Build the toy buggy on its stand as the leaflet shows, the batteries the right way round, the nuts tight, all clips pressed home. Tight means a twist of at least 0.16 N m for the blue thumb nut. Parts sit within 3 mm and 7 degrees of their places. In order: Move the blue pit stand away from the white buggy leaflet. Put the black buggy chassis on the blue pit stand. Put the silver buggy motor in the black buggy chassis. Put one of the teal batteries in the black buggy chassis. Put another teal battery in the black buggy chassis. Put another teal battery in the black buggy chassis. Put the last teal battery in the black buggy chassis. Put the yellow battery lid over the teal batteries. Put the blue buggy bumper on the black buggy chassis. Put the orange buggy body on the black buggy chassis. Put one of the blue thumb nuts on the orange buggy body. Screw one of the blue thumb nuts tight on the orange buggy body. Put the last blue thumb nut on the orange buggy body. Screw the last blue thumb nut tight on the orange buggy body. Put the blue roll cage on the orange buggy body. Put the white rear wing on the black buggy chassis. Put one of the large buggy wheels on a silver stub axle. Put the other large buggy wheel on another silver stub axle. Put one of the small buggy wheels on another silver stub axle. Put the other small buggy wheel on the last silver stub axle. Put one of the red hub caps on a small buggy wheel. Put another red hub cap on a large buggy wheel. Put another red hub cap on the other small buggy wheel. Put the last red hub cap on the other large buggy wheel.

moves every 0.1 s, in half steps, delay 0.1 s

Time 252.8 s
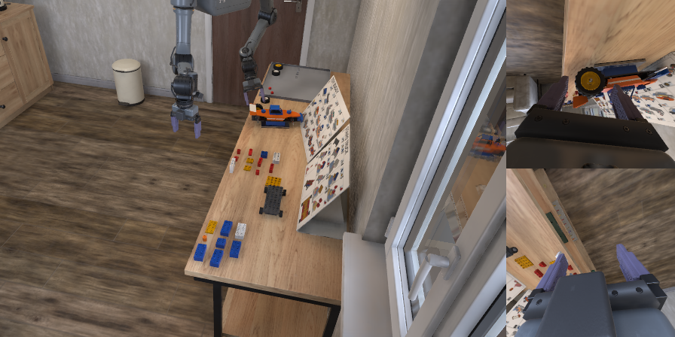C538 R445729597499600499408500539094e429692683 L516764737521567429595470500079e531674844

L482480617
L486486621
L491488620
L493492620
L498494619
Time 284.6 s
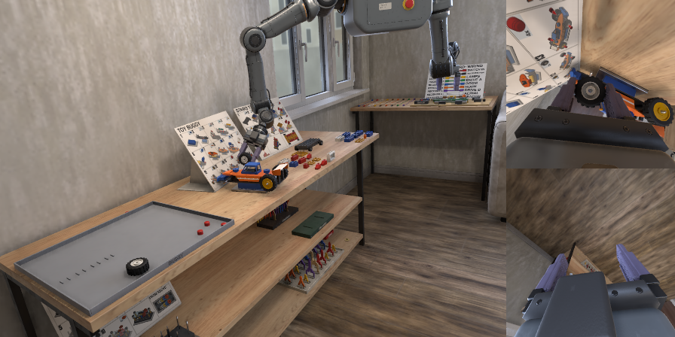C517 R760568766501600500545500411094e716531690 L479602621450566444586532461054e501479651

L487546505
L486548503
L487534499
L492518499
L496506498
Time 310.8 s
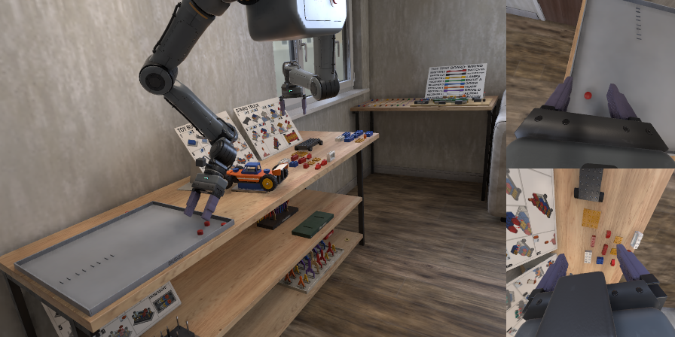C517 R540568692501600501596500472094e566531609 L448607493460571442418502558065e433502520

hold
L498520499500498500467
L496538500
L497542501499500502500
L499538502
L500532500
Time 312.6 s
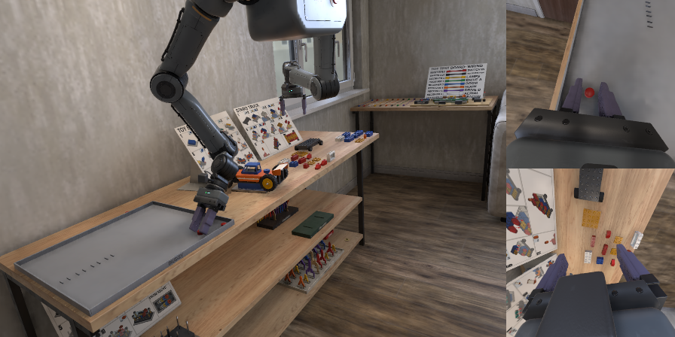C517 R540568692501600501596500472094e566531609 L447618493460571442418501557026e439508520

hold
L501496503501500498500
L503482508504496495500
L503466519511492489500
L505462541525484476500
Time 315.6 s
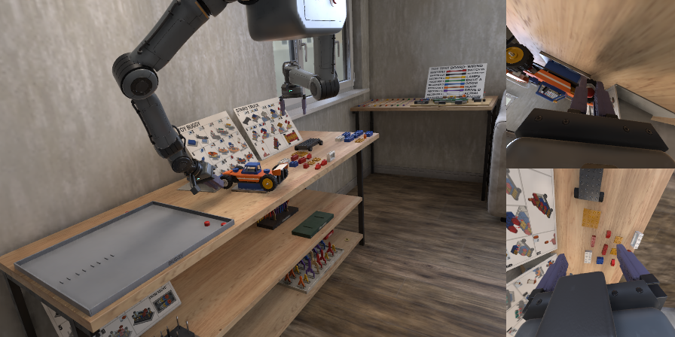C517 R540568692501600501596500472094e566531609 L459612574550566556414532539017e426502490

L507510509
hold
hold
hold
L500500500
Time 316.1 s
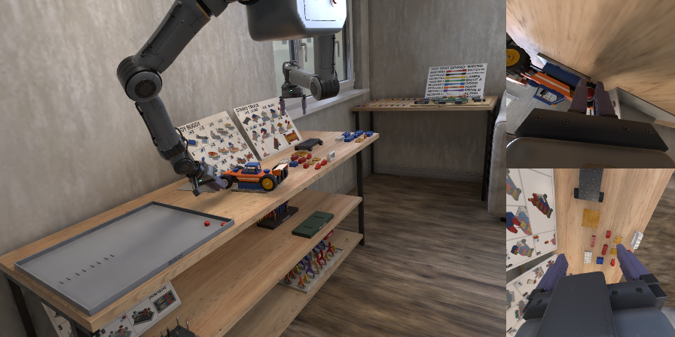C517 R540568692501600501596500472094e566531609 L460614575550566556414531540017e427503491

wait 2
L501500503499500497500
L504502506
L504502510
L505500509
L503500508
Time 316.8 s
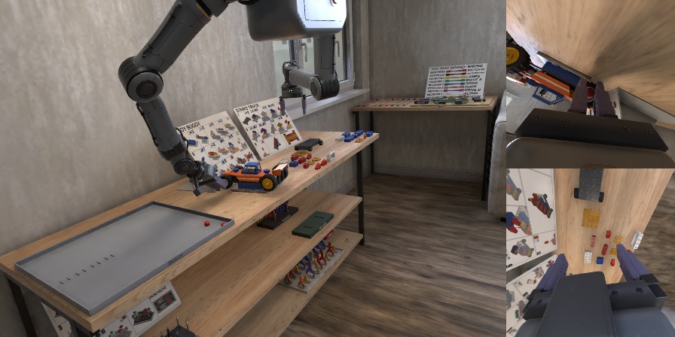C517 R540568692501600501596500472094e566531609 L460614577551566556414533539017e428504493

L503500508
L503500508
L503500508
hold
L502500505
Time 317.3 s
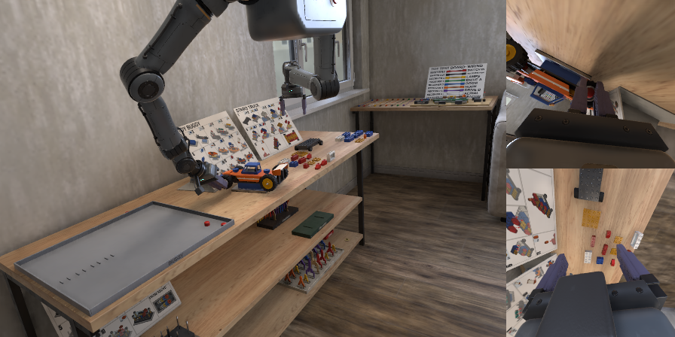C517 R540568692501600501596500472094e566531609 L461614578550566555414533539017e428504494

hold
hold
L500500500
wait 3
L502500501500500500515
hold
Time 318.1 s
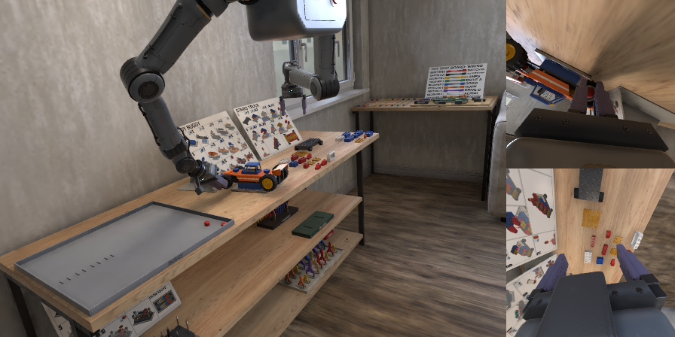C517 R540568692501600501596500472094e566531609 L461614579550566555414533539017e428504494

hold
hold
hold
L498500499
L493494495
L485476483
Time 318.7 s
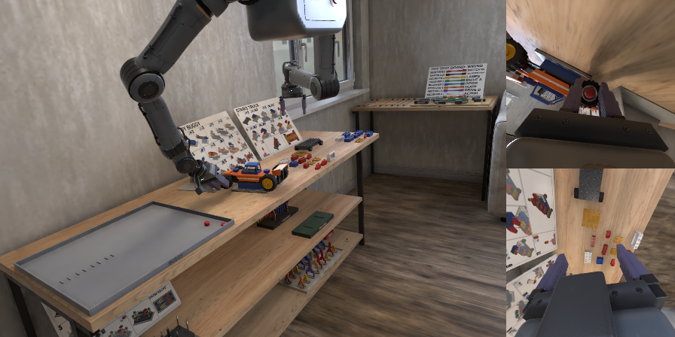C517 R540568692501600501596500472094e566531609 L461614579551566555414533539032e428504494

L475460466497498501500
L467450445492494503500
L467454428481484505500
L473474413464470509500e479450426
L482494408452460511500e487460443
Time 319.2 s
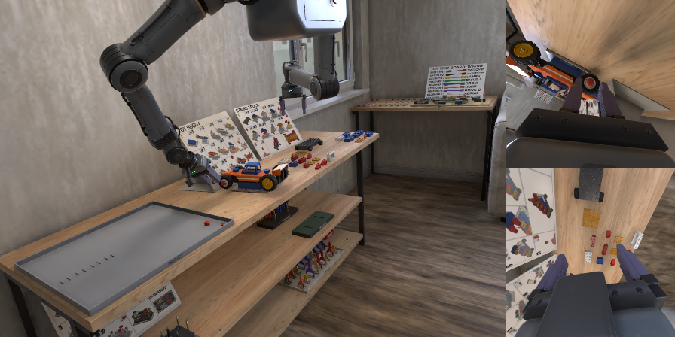C517 R540568692501600501596500472094e566531609 L453603564543574552410533527032e420492476

L490504414447456508500e493474465
L495508418444458505500e495486491
L500508422443458502500e495494513
L505508424440458499500
L514508426440462494500
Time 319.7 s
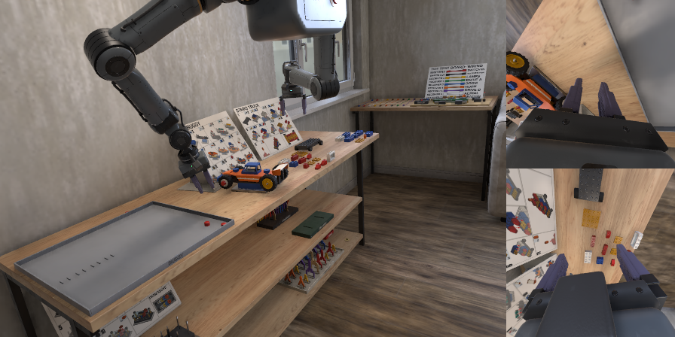C517 R540568692501600501596500472094e566531609 L451603543523594524407529477032e419487472

L518506425442464489500
L524508426442464484500
L533508427443466481500
L541508428447468476500
L546508426452472474500e516530535
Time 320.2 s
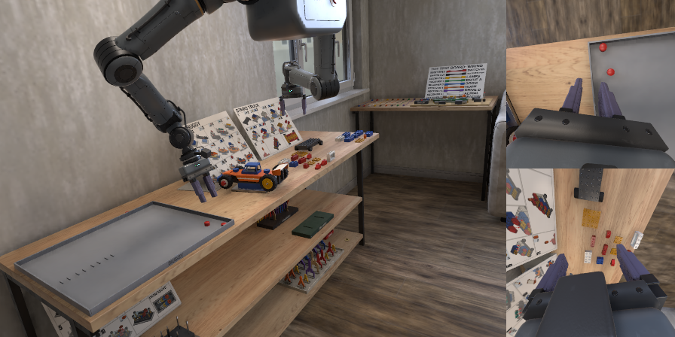C517 R540568692501600501596500472094e566531609 L457605522533592480425513435032e420492483

L546508430461476475500e515526526
L541506443470482479500e512520518
L529506460481488483500e507512514
L517504479490494492500e504506510
L508502492e502502505
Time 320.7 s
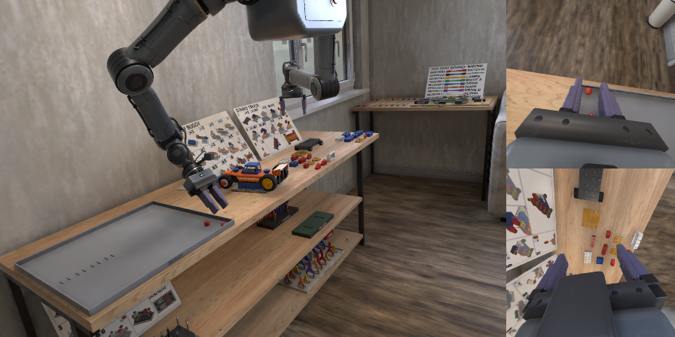C517 R540568692501600501596500472094e566531609 L468607505557573461442502419032e423498488

hold
L501500498
hold
hold
hold
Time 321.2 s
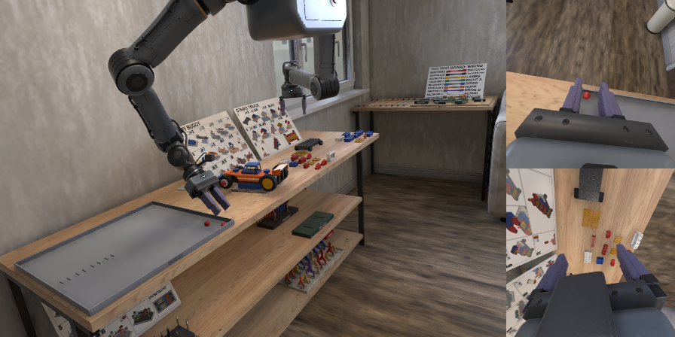C517 R540568692501600501596500472094e566531609 L469607504558572461443501418032e424498489

L499516502499500497500
L499530502
L501536503
L499534502
L499528502
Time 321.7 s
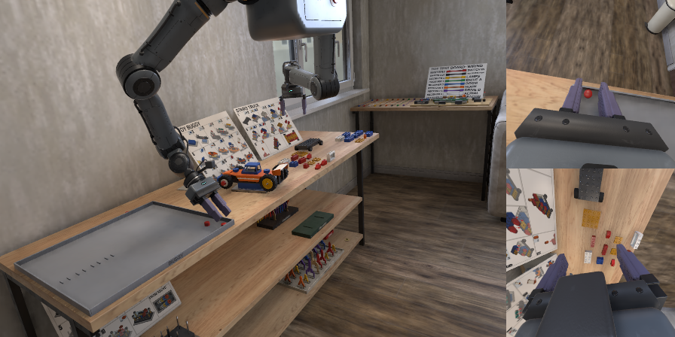C517 R540568692501600501596500472094e566531609 L469614504559571460443502418032e427503494

L500522500
L500512500
hold
hold
L499504497499500502500
L499506497
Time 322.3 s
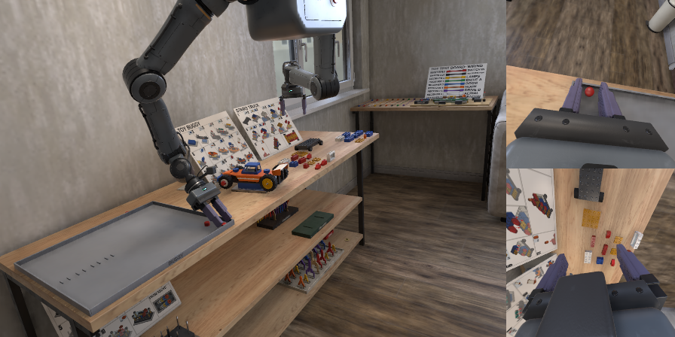C517 R540568692501600501596500472094e566531609 L469617505558571460443502418032e429505495

L500504500
L500502500500502500500
L500500500
hold
hold
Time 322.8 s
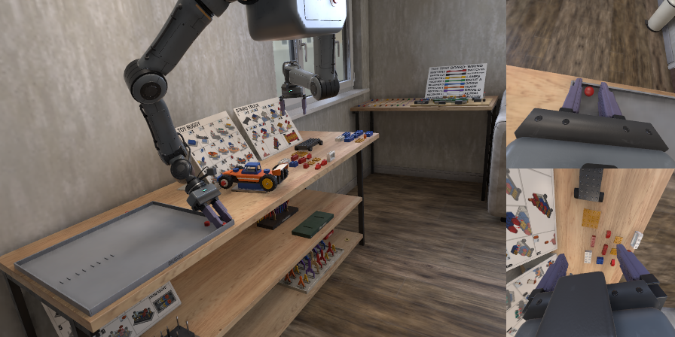C517 R540568692501600501596500472094e566531609 L469618504558571460442501419032e429505496

L500500500500500500476
hold
hold
hold
hold
hold
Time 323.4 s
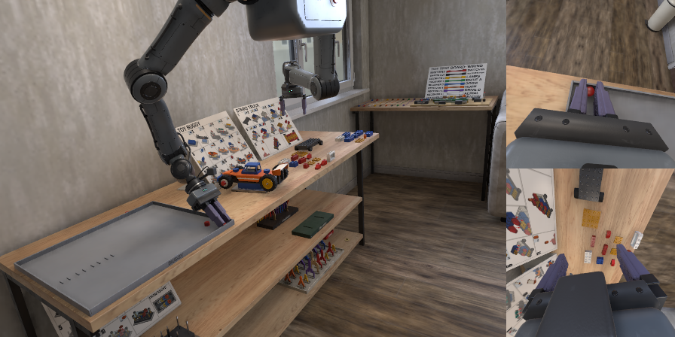C517 R540568692501600501596500472094e566531609 L469618504558571460442501419017e429505496

L500496500
L500476504501500503500
L501458513503502503500
L503454534511508509500
L507460557522514516500
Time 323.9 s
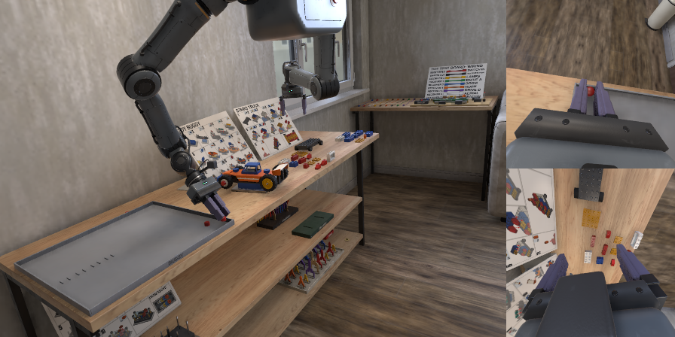C517 R540568692501600501596500472094e566531608 L469611508553575461439502420017e425500492

L510476569532520522500e478470491
L512488570539524525500
L514492564545526523500
L517494559550528521500
L520496556551530517500
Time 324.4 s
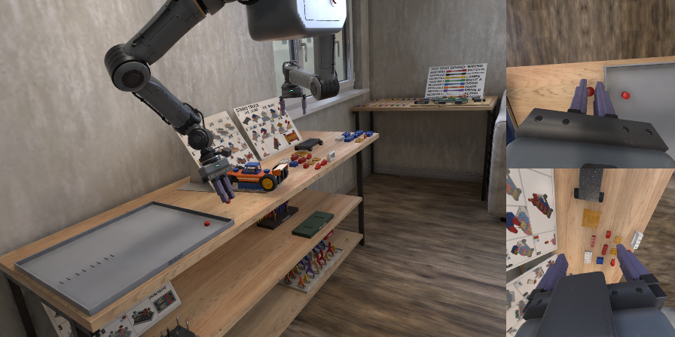C517 R540568692501600501596500472094e566531609 L473607526529595485421515440017e421495487

L525498556553534513500
L527502555555536508500e502496458
L531502550555536503500e505498457
L537500548556538501500e508502460
L539498547556538500500e511508468
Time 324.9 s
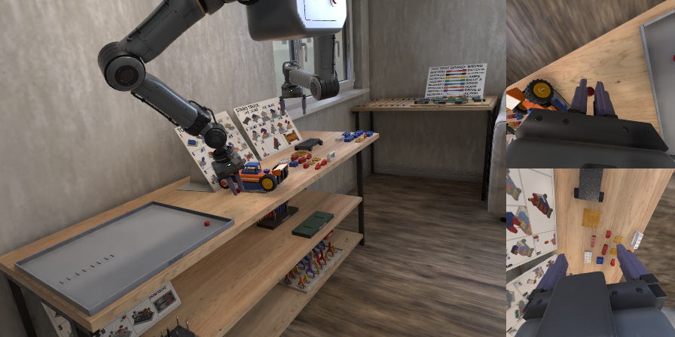C517 R540568692501600501596500472094e566531609 L480607540523595522407528477017e422495479

L546498545556538495500e515514480
L553500544552540494500
L558504543549538492500
L555506540541534489500
L543508527529526493500
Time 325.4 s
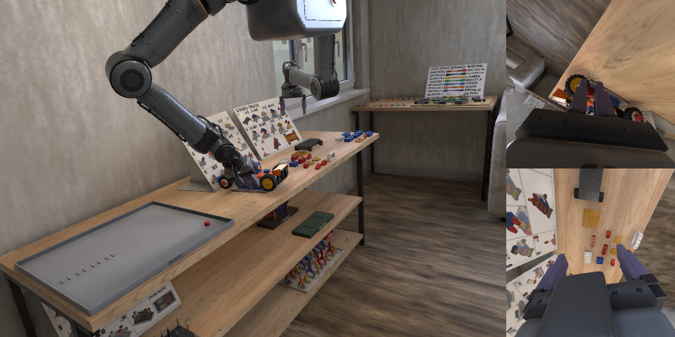C517 R540568692501600501596500472094e566531609 L496607553545571554411533531017e427501478

L526508515517516496500
L513506505508506497500
hold
L500500500
hold
hold
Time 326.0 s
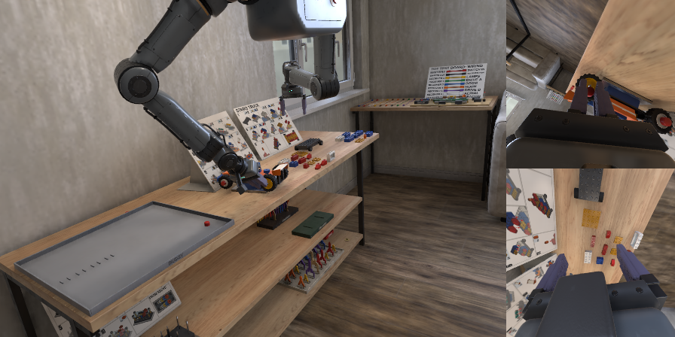C517 R540568692501600501596500472094e566531609 L500608555550566556414532539017e429504480

hold
L504514502
L506524502
L508520506499500502500
L508512508
L504506506
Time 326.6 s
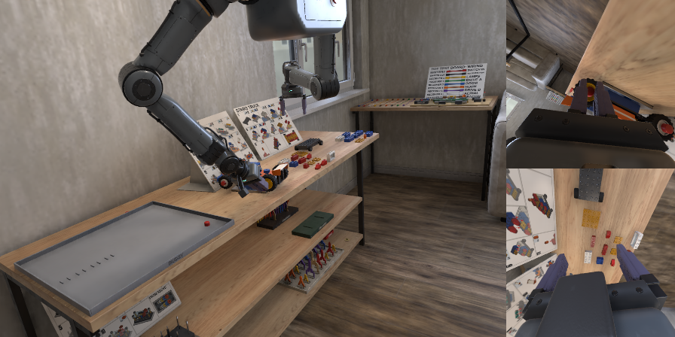C517 R540568692501600501596500472094e566531609 L501612556550566556414532539017e431507482

hold
hold
hold
hold
L502500505
L503500508
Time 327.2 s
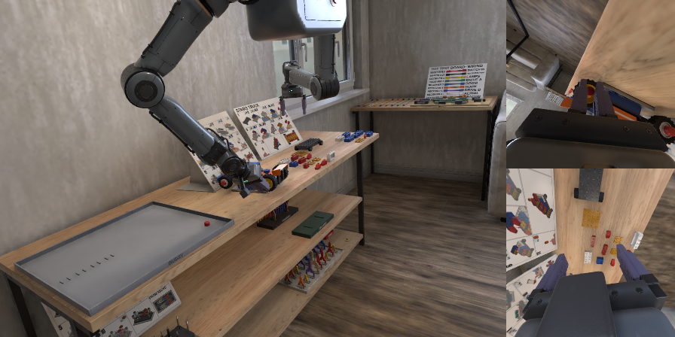C517 R540568692501600501596500472094e566531609 L501612557550567556414532539017e432507482

L505500509
L505500509
L503500508
L502500510
L505500513501500498500
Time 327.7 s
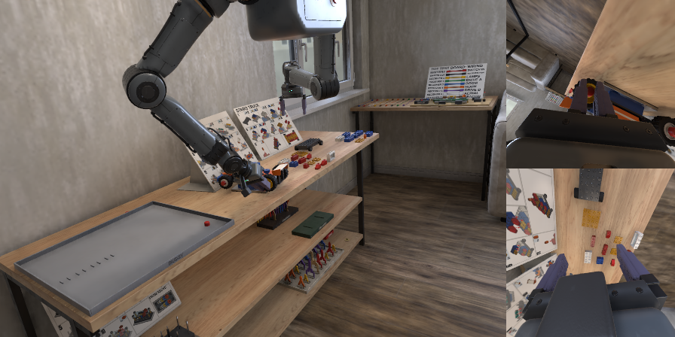C517 R540568692501600501596500472094e566531609 L502612558550567556414532539017e432508483

L505500513
hold
hold
hold
L501500503
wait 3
L500500500
hold
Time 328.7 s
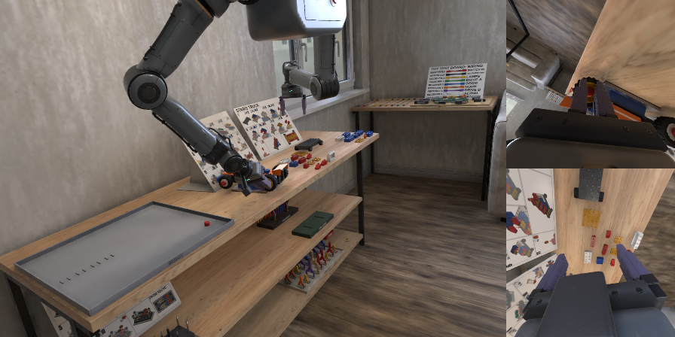C517 R540568692501600501596500472094e566531609 L503612560550566556414532539017e432508484

hold
hold
L500500500500500500515
hold
hold
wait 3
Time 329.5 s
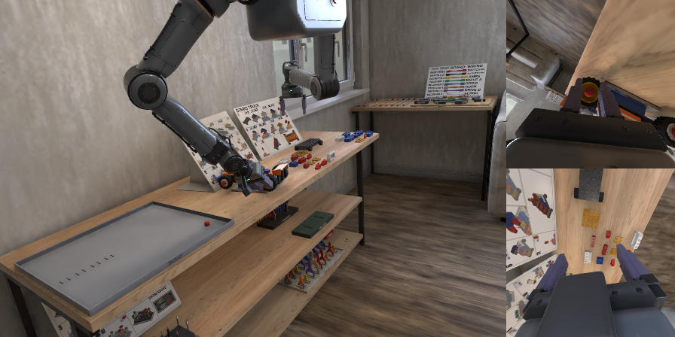C517 R540568692501600501596500472094e566531609 L503612560550566556414532539032e432508484

L496496498
L487480490
L472464480
L450450475
L433446479
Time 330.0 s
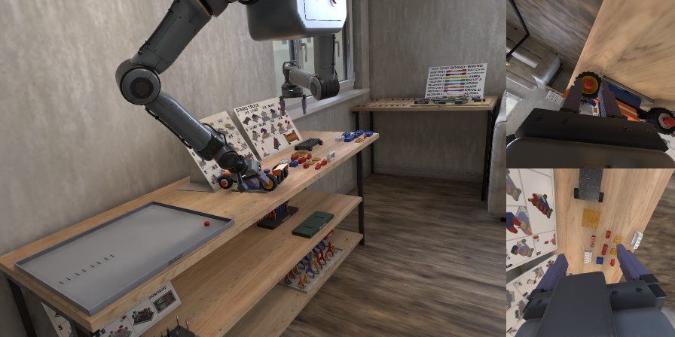C517 R540568692501600501596500472094e566531609 L497605556550566556414532539032e427502478

L417462487
L405482495e470454488
L400492500
L398494501500502500500
L399496497
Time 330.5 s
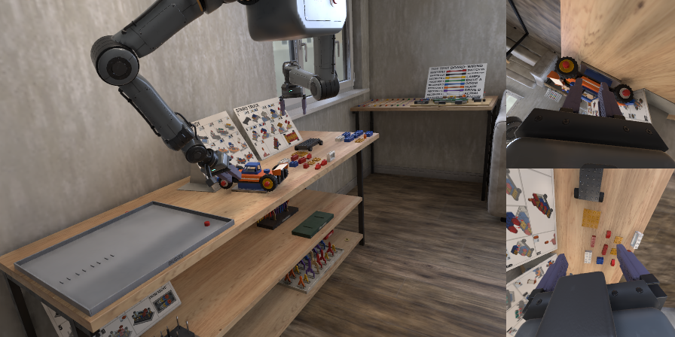C517 R540568692501600501596500472094e566531609 L473599554550566556414532539032e421491474

L398498495497502501500
L399502497492510503500e480472528
L401506498484518506500e475470555
L413508496478528510500e478472569
L426508491474536515500e482476575
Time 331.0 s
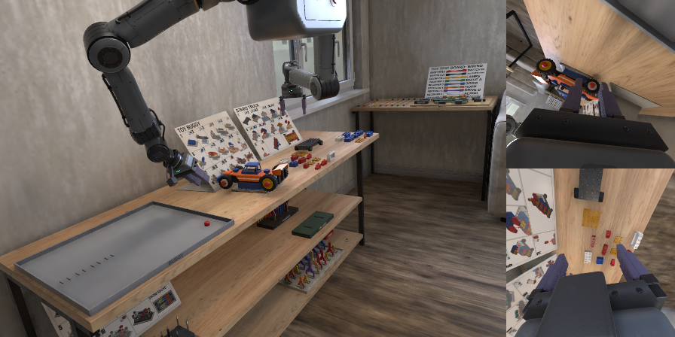C517 R540568692501600501596500472094e566531609 L443599553553574541418533548032e414481483

L437510489473540519500e489486578
L446510490473542523500e496490583
L448510489474542526500e502490583
L448510489476542527500e508496579
L446512490479544530500e511500572
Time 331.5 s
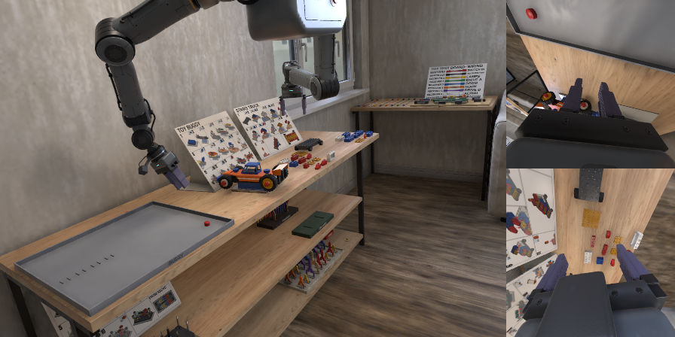C517 R540568692501600501596500472094e566531609 L428601549545589506432531567032e413478500

L445510492482546534500e513506562
L447508493485548535500e514508545
L447508493487548536500e513502538
L446510495491548537500e509502530
L443510496495550537500e505508509
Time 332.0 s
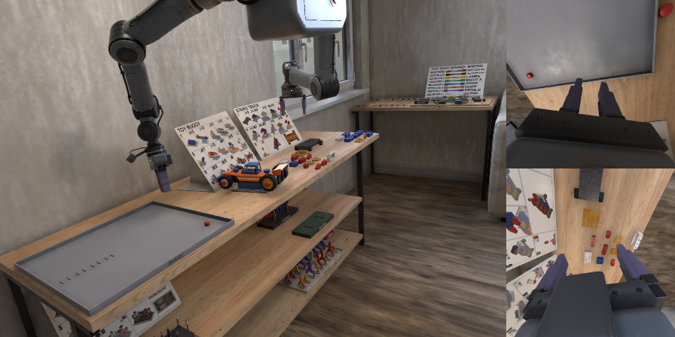C517 R540568692501600501596500472094e566531609 L409604547507597478460522589032e417479516

L444510499498550536500e503516488
L445510501500550537500e501516481
L446508504504550536500e496508472
L448506506510550534500e491508453
L445508503512550533500e492512436
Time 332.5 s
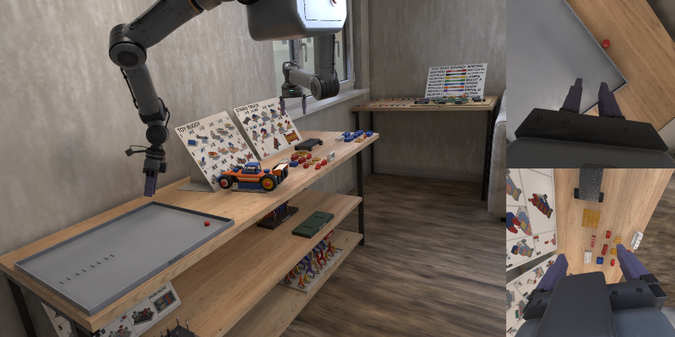C517 R540568692501600501596500472094e566531609 L392605549466593488500513599032e416482509

L444508505514550534500e494514430
L442508509517550533500e496512431
L442510509520550530500e500514437
L442510509522548526500e507520451
L444508509520544524500e513528462
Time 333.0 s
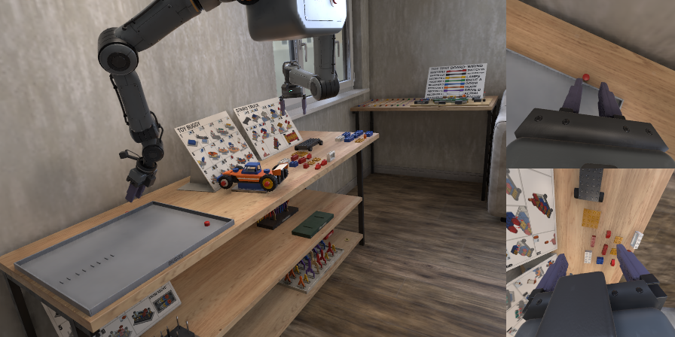C517 R540568692501600501596500472094e566531609 L375608551443579523543504590032e416486493

L458506508516532518500e514528476
L473504502511520511500e513524484
L488502502e508514490
L498502499502504501500
hold
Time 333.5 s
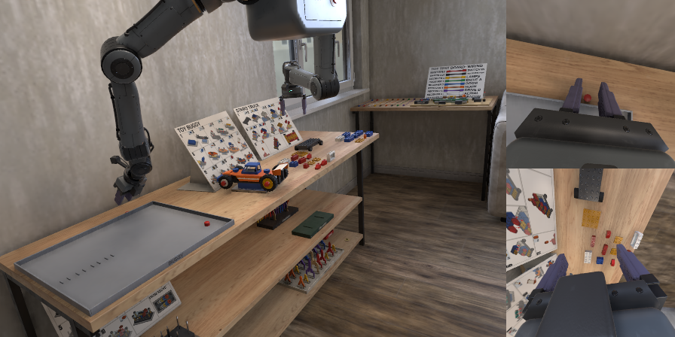C517 R540568692501600501596500472094e566531609 L368608553442571539557501582032e418491490

hold
L502500501
hold
hold
L500502500
L502514501e511516500
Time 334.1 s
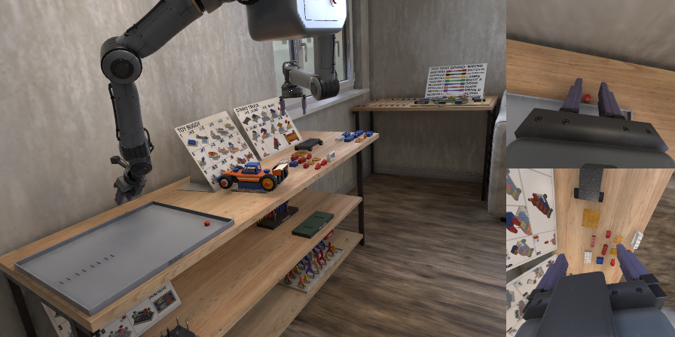C517 R540568692501600501596500472094e566531609 L368608553442571540558501582032e419491489

L504526502e520532500
L504532500e524538499
L503530499e523536501
L501524498
L501518498
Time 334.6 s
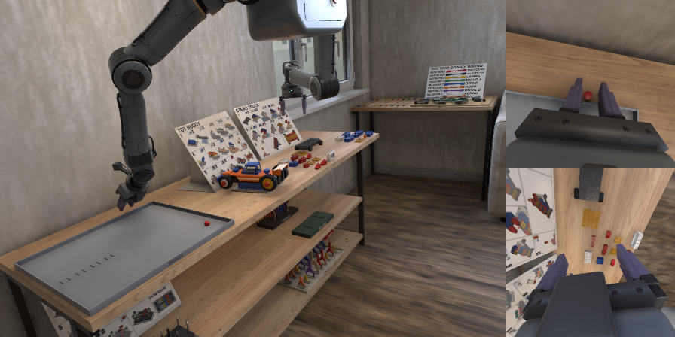C517 R540568692501600501596500472094e566531609 L369616553442571540558501582032e424499490

hold
hold
hold
L498504499
L498508499
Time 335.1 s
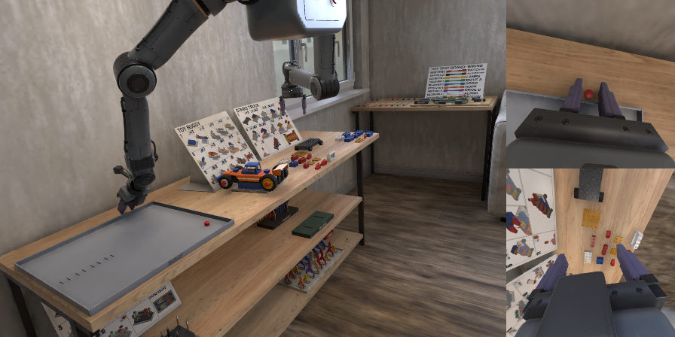C517 R540568692501600501596500472094e566531609 L369618553442571540558501582032e425501491

L500510500502498501500
L498508499
L498504499
hold
hold
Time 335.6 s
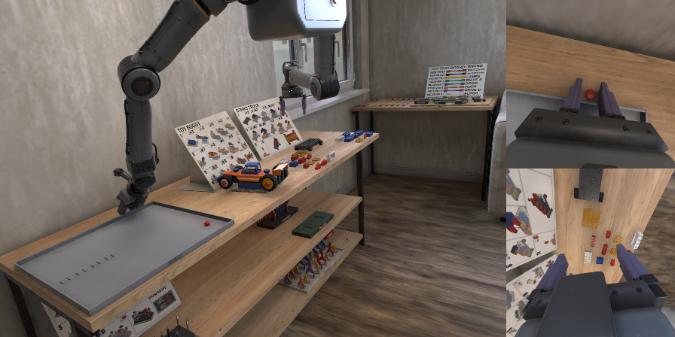C517 R540568692501600501596500472094e566531609 L368619553442571540557501582032e427502492

hold
hold
L500500500500500500476
hold
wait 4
L499486497
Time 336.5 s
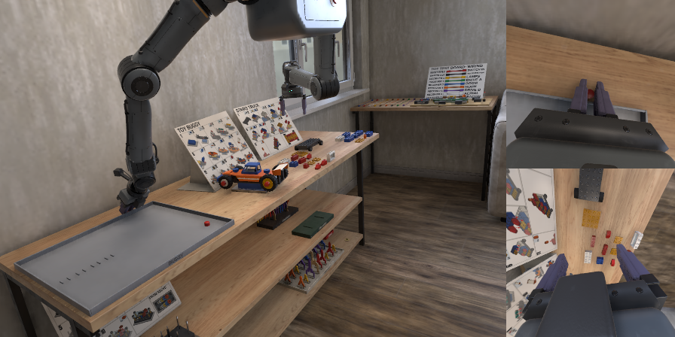C517 R540568692501600501596500472094e566531609 L368619553442571540557501582017e427502492

L498462495498498499500
L492446477497488497500
L487444458495470491500
L486454444493452486500
L488466441492438482500
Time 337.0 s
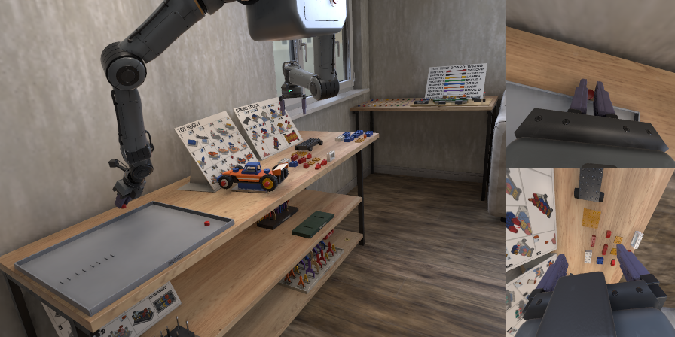C517 R540568692501600501596500472094e566531609 L367608545439574528543501590017e419491481

L491478444494432478500
L494484446497430477500
L500488448501428477500e505512513
L504488454503428477500e505514524
L504488458506428476500e506516528
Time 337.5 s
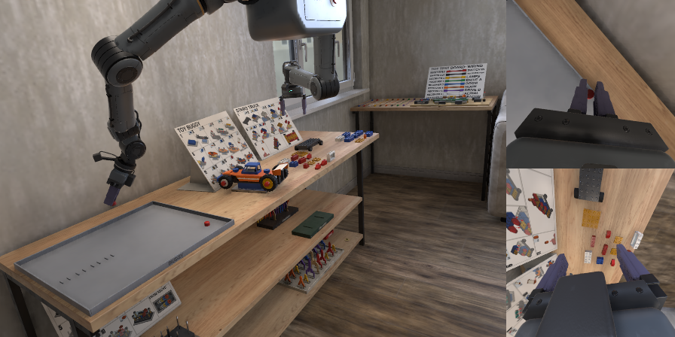C517 R540568692501600501596500472094e566531609 L366602531449586493486500599017e420492479

L508490460507428477500
L509492463511428479500
L509492467514428482500
L510492470516428483500
L510492470519428486500
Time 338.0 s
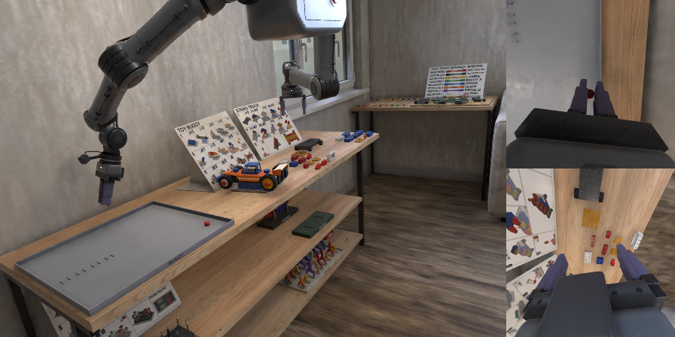C517 R540568692501600501596500472094e566531608 L368599520482595477422500563017e421495486

L509492473520428489500
L508492475521430491500
L507492477523430497500
L506490476524430499500
L504490476523432501500
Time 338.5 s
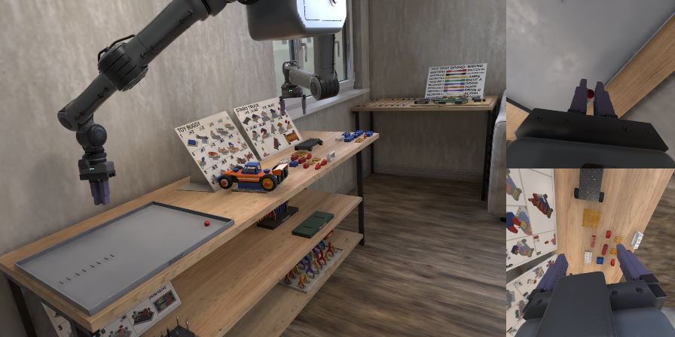C517 R540568692501600501596500472094e566531608 L371597514500599490400501505017e422495480

L501492477522432505500
L503492477520430508500
L502492475521430511500
L502492475520430515500
L500492474517430516500
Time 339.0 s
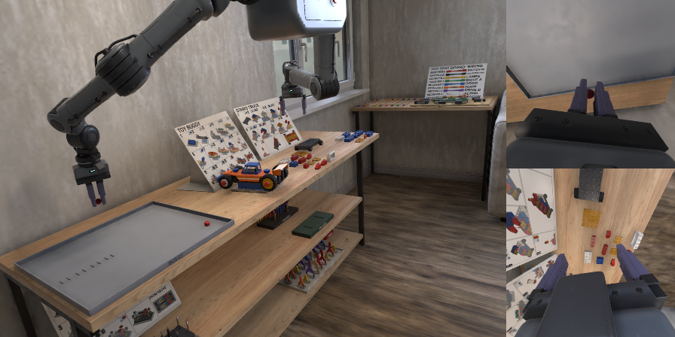C517 R540568692501600501596500472094e566531609 L372594507492599511423501436017e433497456

L500492474514430519500e540494434
L501490470511430520500
L504490469509430521500
L505492467506430522500
L507492466502430522500
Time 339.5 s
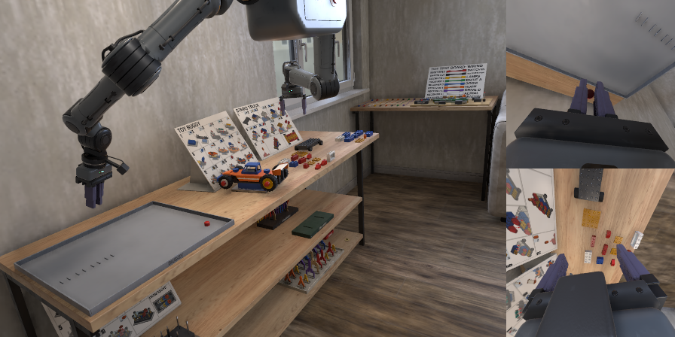C517 R540568692501600501596500472094e566531609 L372592501468594509474501403017e441497443

L507490462499430523500
L511490459496430524500
L514490456493430523500
L519490454490430520500
L523488451486430518500
